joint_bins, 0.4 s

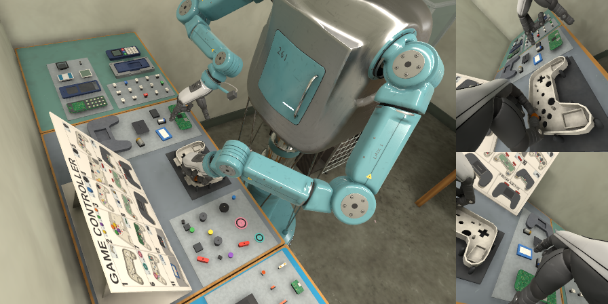R joints 41 42 -83 134 5 -102 100, 329 -161 69, 0 1 -100, 95 -31 0, 72, tips 15 -12 123, 15 105 124, 6 44 74. L joints 32 25 -53 99 46 -60 -15, 410 39 26, 0 0 -100, -43 90 0, 1, tips 18 -34 106, 18 -57 108, 7 -44 71. Torso joints 408. Base. Camera 687 462 756, -44 -49 -76, -84 52 15

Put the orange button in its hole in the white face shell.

128 128 128 128 128 128 128 191 128 128 128 128 128 128 128 128 128 128 128 128 127 128 129 128 1 128 128 128 128 128 128 128 128 128 128 128 128 128
